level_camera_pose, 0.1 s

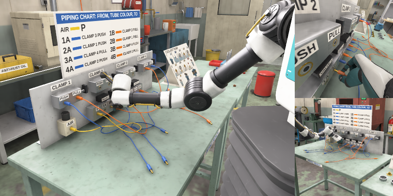R -149 470 1010, -41 89 19, 43 1 90, 0, tips 16 36 124, 16 57 126, 7 45 63, -10 43 56, -22 42 51. Base. Camera 528, 0 38 92, 100 -1 0
R463618502459589519543501590000t500500500i500500500m500500500r500500500l500500500 B500500500

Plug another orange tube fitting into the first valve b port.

R462617503459589519543501590000t502513496i503487495
